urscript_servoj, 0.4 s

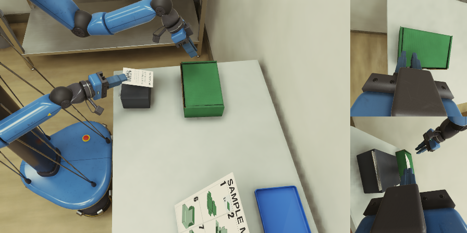R joints -30 -27 124 -7 -19 -76, 435 -21 1029, 87 45 -21, 24 -2 97, 0. L joints -9 31 84 6 -82 5, 709 91 1028, 51 -19 -84, -13 -98 15, 16. Torso joints 747. Base. Camera 566 -681 1827, 5 51 -86, 100 -9 0
servoj([-0.5241, -0.4763, 2.1726, -0.1230, -0.3345, -1.3182]) # right
rq_move(255) # right
servoj([-0.1579, 0.5385, 1.4578, 0.1118, -1.4336, 0.0837]) # left
rq_move(211) # left
set_torso([0.747])
set_base([0.000, 0.000, 0.0000])

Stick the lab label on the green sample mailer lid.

servoj([-0.3602, -0.3273, 2.0875, 0.3158, -0.4217, -1.7580]) # right
servoj([-0.1968, 0.5822, 1.3719, 0.1023, -1.3714, 0.0243]) # left
rq_move(182) # left
set_base([0.000, 0.000, 0.0001])
